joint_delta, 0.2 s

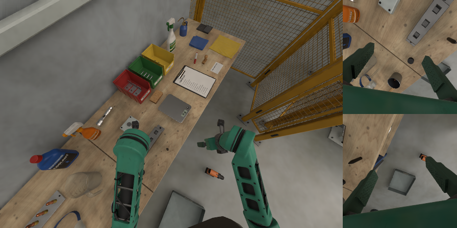R joints -1 -52 42 124 129 137 -44, 269 -227 1130, 12 2 -99, -11 -99 -3, 104. L joints -27 -32 54 99 91 157 -83, 359 139 1173, 19 26 -95, -49 -81 -32, 104. Torso joints 534. Base. Camera 254 -16 1730, 35 -11 -93, -29 -96 0

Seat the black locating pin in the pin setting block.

R367540313604603309708500 L521385499578558371616500 T505 B500500500
